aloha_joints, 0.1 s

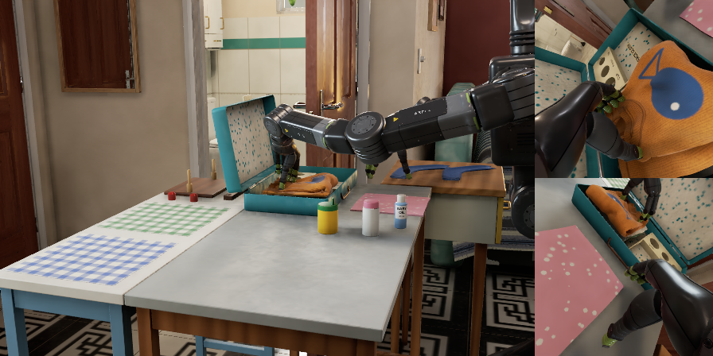R joints 50 72 -64 141 38 -62 53, 364 -208 66, 4 2 -100, 93 35 5, 96, tips 15 -12 123, 21 106 124, 4 106 125, -12 106 122, -28 105 102. L joints 75 1 -53 40 78 -70 -66, 634 -31 67, 16 0 -99, -2 100 -1, 81, tips 14 0 125, 21 -97 125, 4 -95 125, -13 -90 122, -27 -92 108. Torso joints 248. Base. Camera 92 1587 460, 34 -91 -22, -94 -35 -2
[1.302, 0.024, -0.927, 0.706, 1.368, -1.221, -1.144, 0.84, 0.014, 0.000, 0.125, 0.021, -0.097, 0.125, 0.004, -0.095, 0.125, -0.013, -0.090, 0.122, -0.027, -0.092, 0.108, 0.872, 1.261, -1.122, 2.462, 0.662, -1.090, 0.929, 1.00, 0.015, -0.012, 0.123, 0.021, 0.106, 0.124, 0.004, 0.106, 0.125, -0.012, 0.106, 0.122, -0.028, 0.105, 0.102, 0.248, 0.000, 0.000, 0.000]

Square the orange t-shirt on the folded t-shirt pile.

[1.305, 0.019, -0.926, 0.690, 1.368, -1.219, -1.153, 0.84, 0.015, 0.001, 0.125, 0.021, -0.096, 0.126, 0.004, -0.094, 0.125, -0.013, -0.090, 0.122, -0.028, -0.093, 0.108, 0.873, 1.261, -1.122, 2.462, 0.662, -1.090, 0.929, 1.00, 0.015, -0.012, 0.124, 0.021, 0.106, 0.124, 0.004, 0.106, 0.125, -0.012, 0.106, 0.122, -0.028, 0.105, 0.102, 0.248, 0.000, 0.000, 0.000]
